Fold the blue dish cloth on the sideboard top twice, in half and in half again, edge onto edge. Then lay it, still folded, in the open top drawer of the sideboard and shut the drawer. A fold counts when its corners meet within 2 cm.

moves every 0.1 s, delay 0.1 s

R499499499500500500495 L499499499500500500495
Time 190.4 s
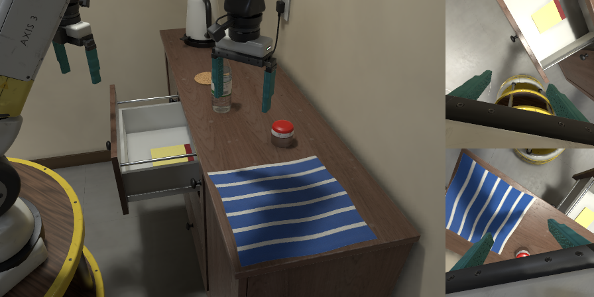C536 R513610443500600500414500552110e456508384 L404621498500600500586500449110e358504441

R500499499500498500500 L502499497
R503500498500496500489 L506499493500501499489
R507501496500492500500 L512499486501503499500
R510501495500488500495 L519498479501504499484
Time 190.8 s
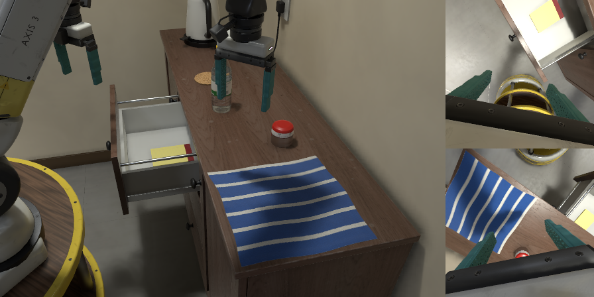C536 R515610442500600500411500546099e457509384 L407621495501600500585499447099e358503440

R513502493500484500500 L524497473501505499500
R514502493500482500495 L526497471501506499495
R515502493500481500500 L527497469501506499500
R515502493500481500494 L528498469501506498494
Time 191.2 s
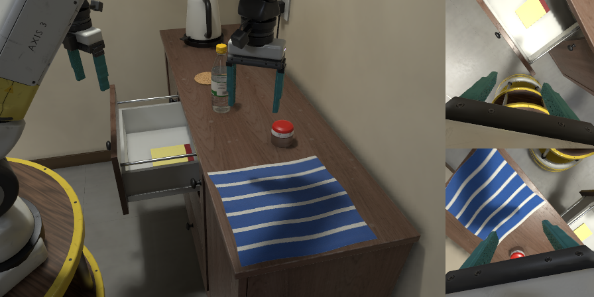C536 R521612440500600500402500521089e462511383 L419620482502600502580499440089e361501435

R515502492501482499500 L528498469501506498500
R515503493501482499495 L528497469501506499495
R515502493500481500500 L528497469501506499500
R515502493500481500495 L528497470500506498495
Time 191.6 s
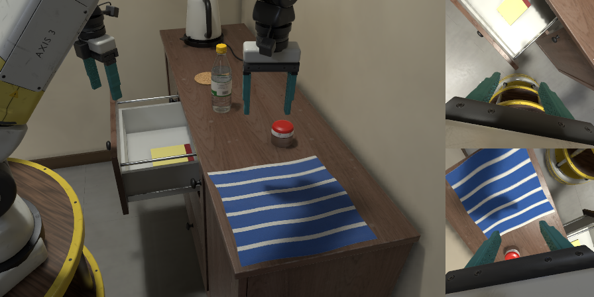C536 R529613437500600500400500492078e466514381 L432619469504600504574499433078e365501431

R515502492500481500500 L528497469500506498500
R514502493500481500495 L527497469501506498495
R515502493500482499500 L527497469501506498500
R515502493500482499494 L527497470501506498494
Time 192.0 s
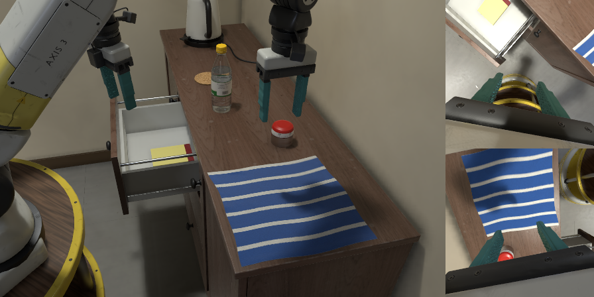C536 R536614433500600500407500463068e471518380 L445618455507600504567498426068e371501428

R515502493500481500500 L528498470501506498500
R515502493500481500495 L528497469501506498495
R514502493500481500500 L527497470501507499500
R514502493500482499495 L527498471501506499495
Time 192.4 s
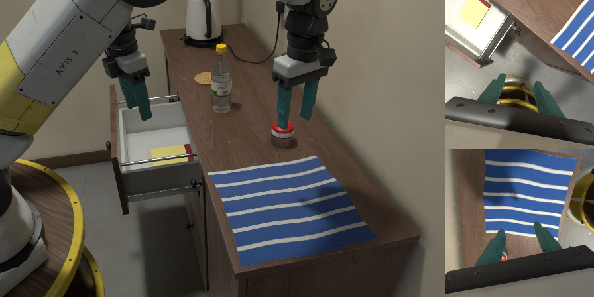C536 R543616430500600500422499438057e476522379 L458617442509599505560498420057e378502424

R514503494500482499500 L527500472501506498500
R514503495500481500494 L526501475501506498494
R514504495500481500500 L525502478501506498500
R514506496501481500495 L525505480501506498495
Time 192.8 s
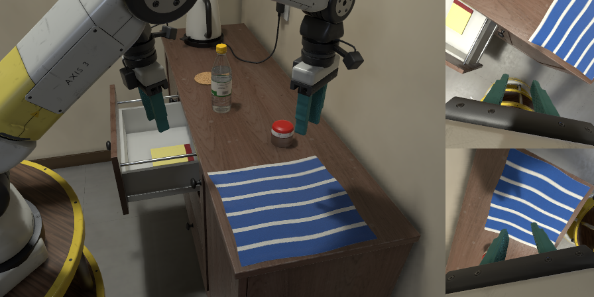C536 R550618428500600500443500418046e481527378 L470618430512599506552499415046e386505421

R514506496500482500500 L525506481501506498500
R514505497500482499494 L525505482501506498494
R514505497500481499500 L524505482501506498500
R514505496500481500495 L524506481501506498495
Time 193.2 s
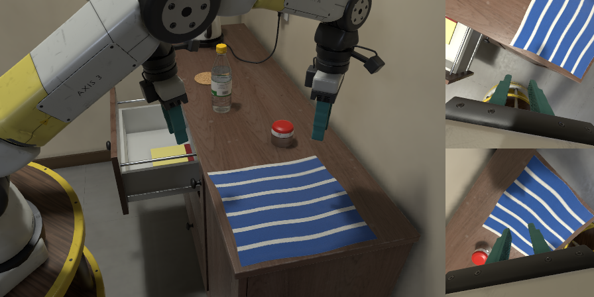C536 R557621427500600500469500405035e486533377 L481621422515599506544499410035e395510419

R513506496500481500500 L525506481501506498500
R513506497500481499495 L525506482501506498495
R514505497500482499500 L524505482501506498500
R514505496500482500500 L524505482501506498500
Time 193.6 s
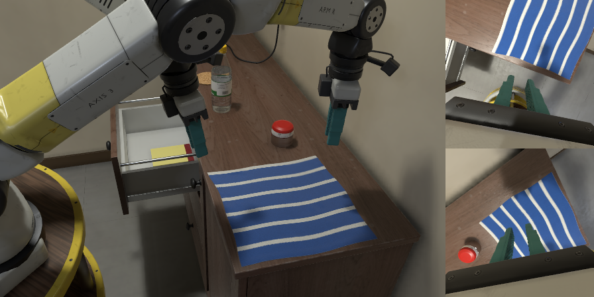C536 R564624425500600500497500400025e491540378 L493624414517598506535499406025e403515416

R509504497500486500500e511519499 L517504486500505499500
R503501499e509514493 L506502494
Re508511491
Re508511491 L498499500
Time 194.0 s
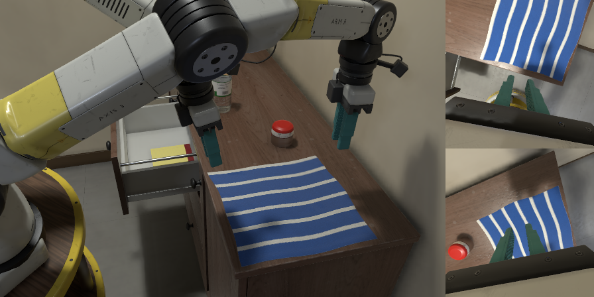C536 R567625425500600500510500400025e494545375 L498625411518598505531499405025e407518414

Re508513491
Re508514491
Re508514492
R498499499500499500497e508515493 L499499499500500500497
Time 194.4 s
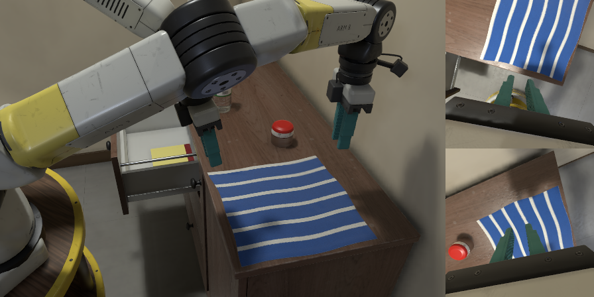C536 R567625425500600500509500400025e498550370 L498625411518598505531499405025e407518415

R502501499500494500500e507516499 L506501494501502499497
R508503497500489500500 L514503488501504499500
R508503498500489500500 L515503489501504499500
R505502499500492500500 L510502493
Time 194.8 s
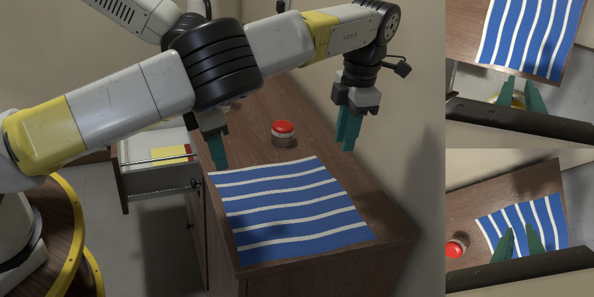C536 R570626424500600500522500402022e500555370 L503626407519598506527500404022e411521413

R501500499500495500500 L503500496500501499500
L500499498
hold
hold
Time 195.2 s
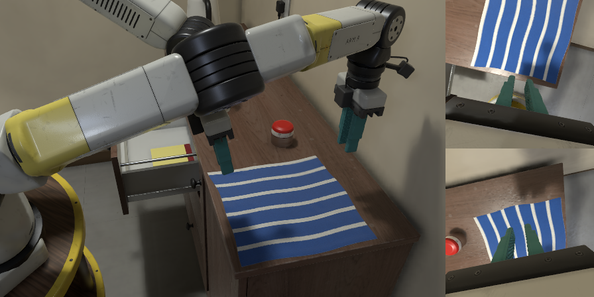C536 R571627424500600500526500403022e500556371 L504627406520598505526500403022e412522412

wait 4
R498498500 L498498500
R497497499 L497498500
hold
hold
hold
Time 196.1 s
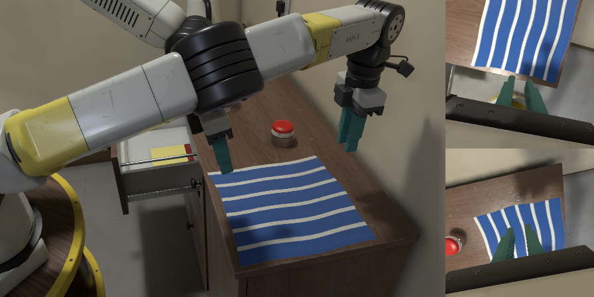C536 R570626424500600500526500403022e500556370 L504627406520598505526500403022e411521412

R498506501 L500505500
R498513501 L501513501
R498524501 L504524503
R497533502 L506533504
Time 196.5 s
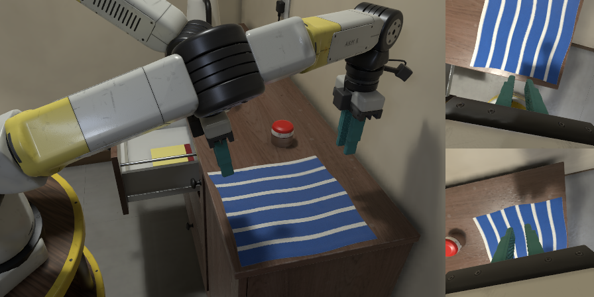C536 R570630424500600500526500403022e501558370 L505631407520598505526500403022e414524413

R497542503 L507540505500499500500
R497545503 L508544505
R497542503501499499500 L507542505
R498536502 L505536504
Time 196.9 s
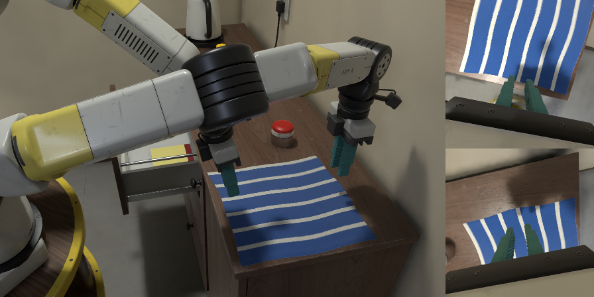C536 R570650426499600500526500404022e503565370 L509649409519598505527500404022e423535413

R498527501 L503527502
R498519501e503518503 L501520501
R499512500 L500512500
R499507499 L500506500
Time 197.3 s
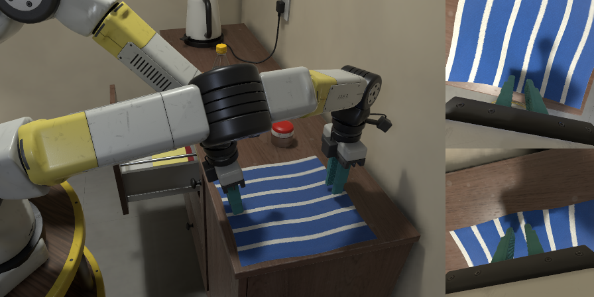C536 R569661427500600500527500404022e504571370 L510661410519598505527500404022e427542413

hold
R498499499
hold
hold
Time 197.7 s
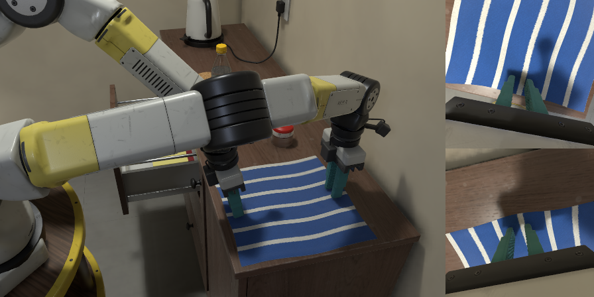C536 R569663426500600500527500404022e505572370 L511662410520598505527500404022e427542413

L499500499
R499500500
R499501500 L499501500
L499501500
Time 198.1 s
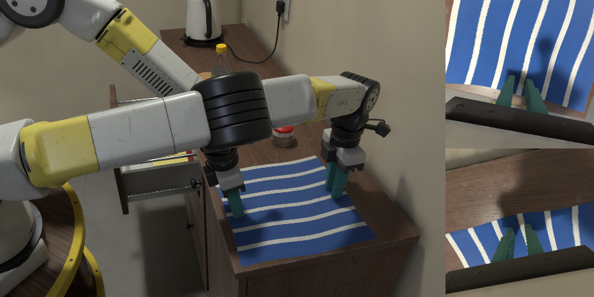C536 R570663426500600500527500404022e505572370 L511663410520598505527500404022e427542413

R498500499 L499501500
R498501499
R499502499 L498501500
hold
hold
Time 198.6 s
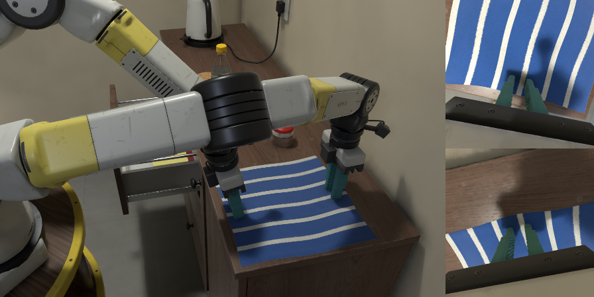C536 R570663426500600500527500404022e505572370 L511663410520598505527500404022e427543413

R499502500500500500497 L498502500500500500497
hold
R499502500500500500491 L498503500500500500491
R498503499
L498503500500500500497
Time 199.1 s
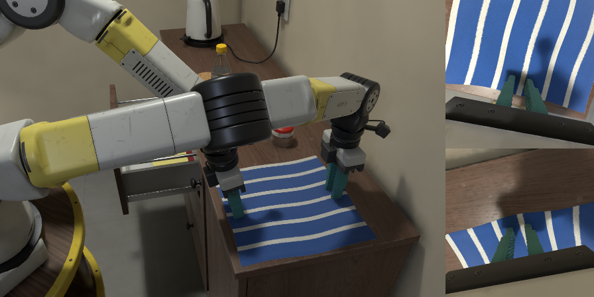C536 R570664426500600500527500404022e505573370 L511663410520598505527500404014e427543413

R499503499 L498503499
L497503499500500500494
R497503500500500500493 L498503499500500500494
R497503500500500500493
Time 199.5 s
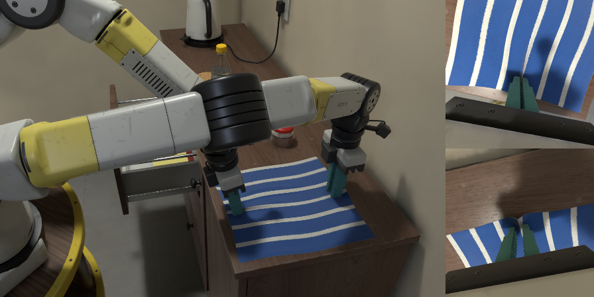C536 R570663426500600500527500404005e505573371 L511663410520598505527500404003e427543413

R497503499500500500495
L499503500
hold
hold
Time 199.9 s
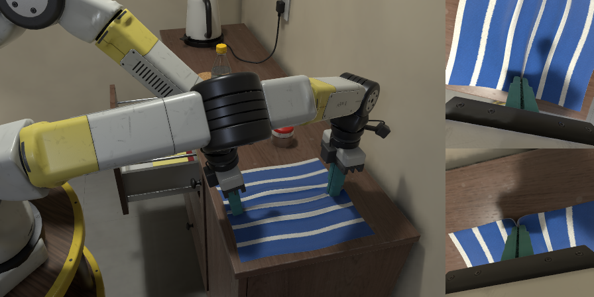C536 R570663426500600500527500404002e505572370 L511663410520598505527500404003e427543413

hold
R499501498500502500500 L499500502501502499500
R500497496501505499500 L500497506502505498500
R502492492502508497500 L503492511503508497500
R504485489504512495500 L505485514503511496500
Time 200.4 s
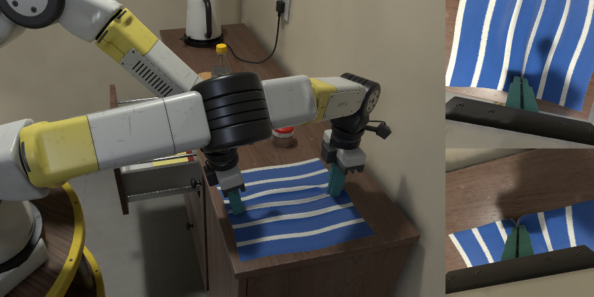C536 R570663425502600501522501402002e505570367 L512662412522597506522501402002e426542414

R505481488505515494500 L506481518504515495500
R506479486505516494500 L507479521504517494500
R506479485504517494500 L508478521504517493500
R507479485505517494500 L508478521505517493500
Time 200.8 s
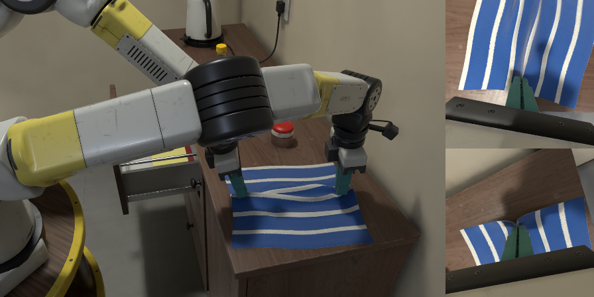C536 R573655419511599506499507400002e502559358 L515654421531595506499506400002e421537422

R506479486505517494500 L508479520505517494500
R505479486505517495500 L509479520505517494500
R502480487506517495500 L511481520506517495500
R500481487507517496500 L513482519507517496500
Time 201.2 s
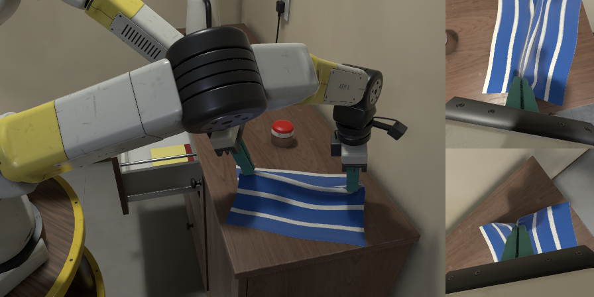C536 R576646413522597510474515405001e498548352 L520645430541591504474515405002e417536432

R497482488507517497500e491483487 L516483517507517497500
R495483489508517498500 L517484517508517497500
R494484490508517498500 L518484517508516497500
R493484490508517498500 L519484516508516497500
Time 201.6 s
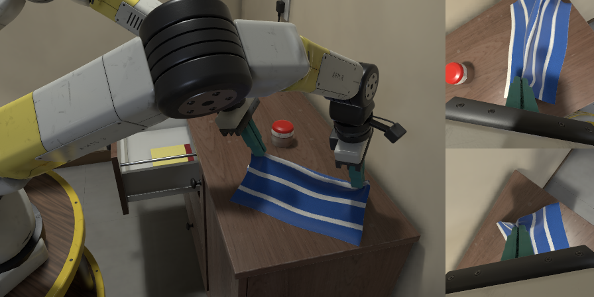C536 R575639408530594514451528417001e492539346 L527638438546589503451528417002e416540439

R493484490508516498500 L519485517508517498500
R493484490508516498500 L519485516509517498500
R493484489508517498500 L518484516509517497500
R493483489508517498500 L518484516508517497500
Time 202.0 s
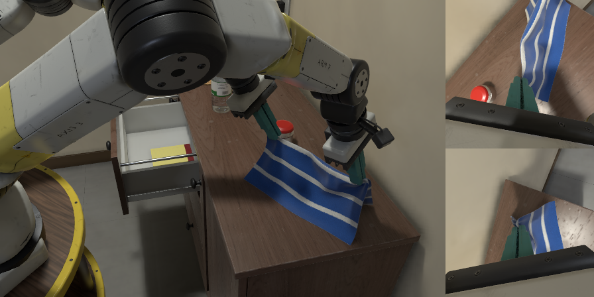C536 R573633404537591517433539436001e485529343 L536632445549587502433539436002e418548443

R493484489508516498500 L518485516508516497500
R493486490508515498500 L517487514508515497500
R491491490507513498500 L510491510507513498500
R488496490505510499500 L502497506505510498500
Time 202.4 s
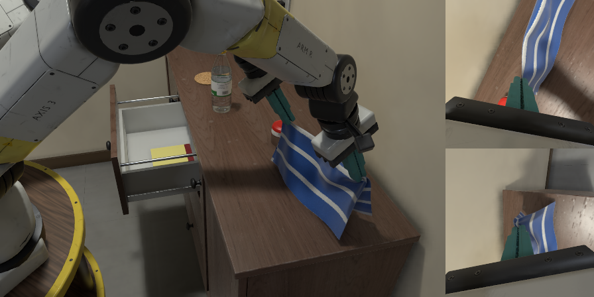C536 R570627399544588518422547459001e477520343 L544626452552586500422547459002e422556444

R482502490503507499500 L492503500503506498500
R477507489 L482507494502503499500
R472508488500501499500 L473508491501501499500
R469508487 L468508488
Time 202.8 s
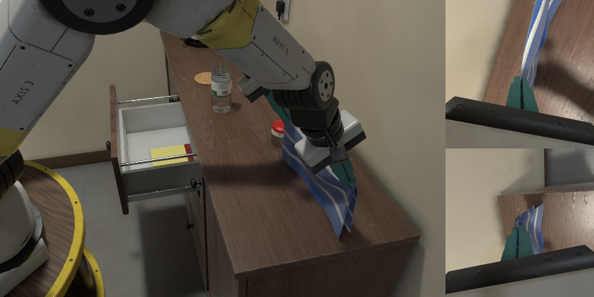C536 R562629395547587518419550468001e470514346 L540628451553585499420550468002e416550449

R466508487500500499500 L465508487501500499500
R467509486500500498500 L466508486501500499500
R475508490 L474507490500500499500
R483506494500500500500 L483506494500500499500
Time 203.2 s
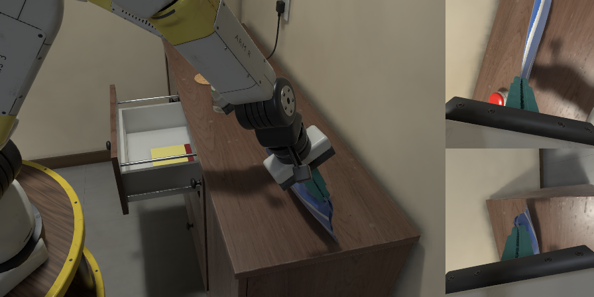C536 R548633389549585519421552468001e462507353 L526632446555584500421552468002e407538449

R485508495e495497528 L488506495
R487506495e493497536 L489504495
R490502495500501498500e494498530 L488504496
R488504494e496500522 L487506495501500499500
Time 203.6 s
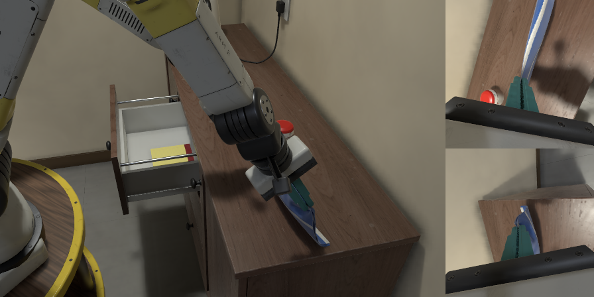C536 R543636388548585519421552468001e459506365 L521635444556583500421553468002e406535448

R482512492501500498500e499503525 L482512492501500498500
R476520490502500497500e504508531 L475520490501500497500
R476524489501500495500e510513533 L474526489502500496500
R477525489501500495500e515518531 L475527490502500497500
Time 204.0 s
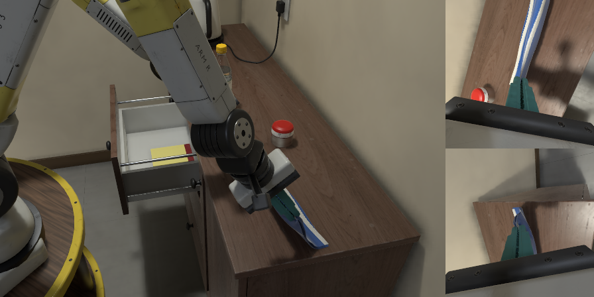C536 R534642385552583521423556470001e460508377 L512642441559581501423556469002e407527436

R481524490501501496500 L480523492501500497500
R484520493501501497500 L484519496501500497500
R489514496501500498500 L488514498502500498500
R493508497 L492508499
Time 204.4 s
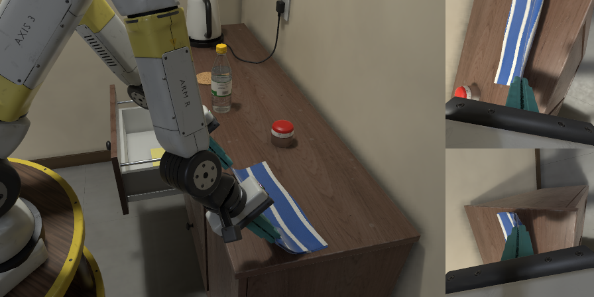C536 R527653381557580521426560471001e466516386 L505652437562578502426560471002e415527417

R496503499500500499500 L496503500501499499500
hold
L498500499500500500500
hold
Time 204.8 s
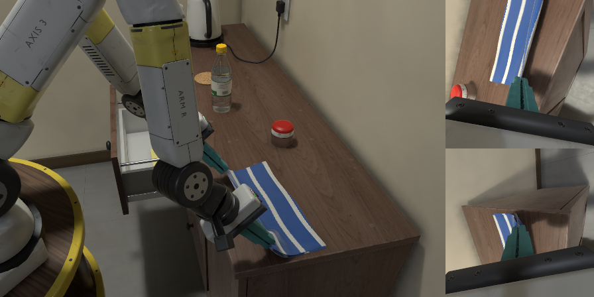C536 R526654381557579522427561471001e467517387 L504654437563577503427561471002e416527415

L499499500
hold
hold
R499500500501500500500
hold
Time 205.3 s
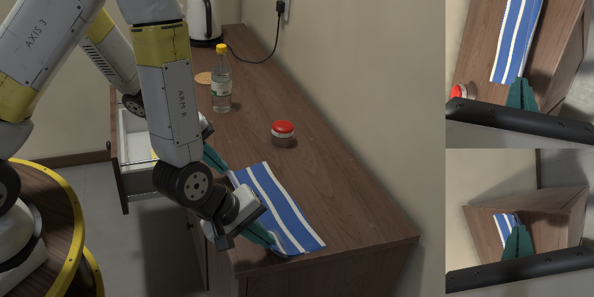C536 R526654381557579522427561471001e468517387 L504654437563578503426561471002e416527415

hold
hold
R499498499500500500526 L498499500500500499525
L498498500
R498497499 L497497499500500500500
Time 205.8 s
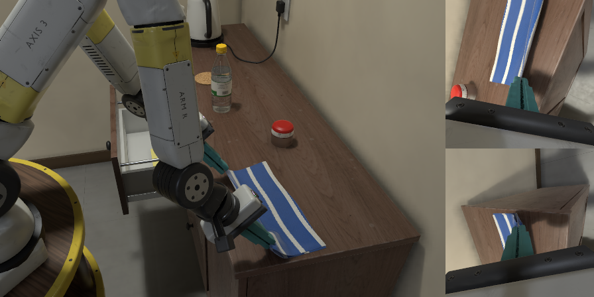C536 R526654381557579522426561471001e468517386 L503654437564577503427561471002e416527415

R497496499 L497496500
R496496499 L496496500
R495495498 L495495499
R492490497 L492490499
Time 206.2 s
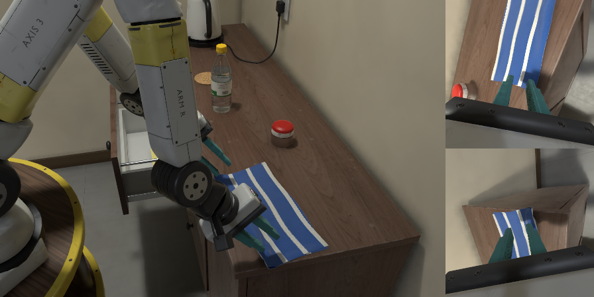C536 R525653380557579522426561471027e466516385 L502653437563577503427561471027e415526415

R490486497500499500508 L488486498500499500508
R491483499499497501500 L486483497499497501500
R494481502498494502506 L488482496497495501506
R500483509496491503500 L490483495496491501500
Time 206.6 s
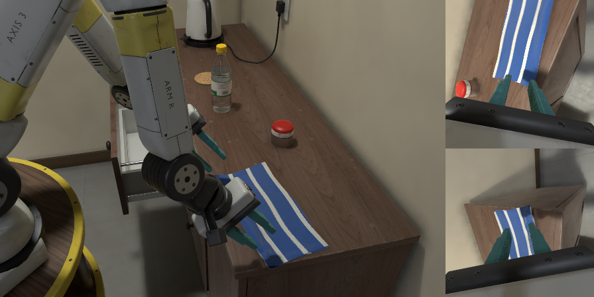C536 R522647380555580523427560468041e459508378 L498646436563578504427560468041e409519415

R506486514495488504506 L493486492495488502506
R511489516495485505500 L497488491494486503500
R514490517495484505506 L499490491493485503506
R514491516495485504500 L499492492494486503500
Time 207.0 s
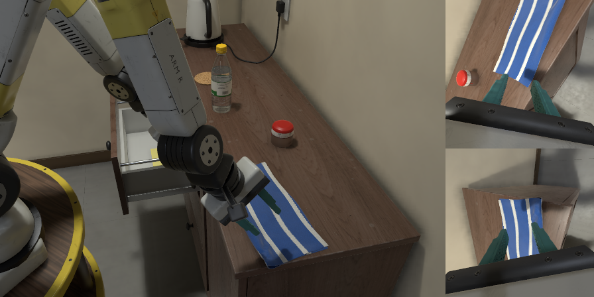C536 R526641386545585527431552450053e456505369 L496641433559580509433554449053e405515411

R513492514495486504500e505503500 L499493493495488502500
R512493514495486504506e505505516 L499492492494488502506
R512492517495485505500e505508525 L499492492494486503500
R511493514495487504500 L499493493495487503500
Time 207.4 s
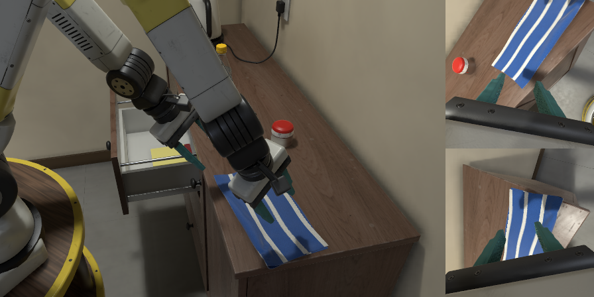C536 R532638393533590529441544432059e457506373 L496637430553584513443546432059e403513408

R505496506497493502500 L498496495497493501500
R500498501499498501500 L498498498499498500500e499500507
Le499501512
R498499500
